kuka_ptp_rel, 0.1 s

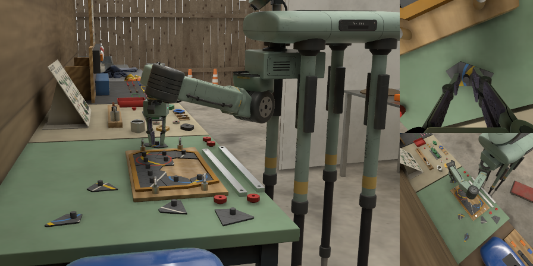R joints -33 105 81 130 -107 -87 13, 522 -199 22, 0 0 -100, 94 -34 0, 26. Torso joints 618. Base. Camera 691 1445 428, -19 -96 -22, -98 20 0

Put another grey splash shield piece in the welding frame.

PTP_REL {A1 -0.06, A2 0.01, A3 -0.03, A4 0.10, A5 0.04, A6 0.02, A7 -0.05}
GRIP(0.0)
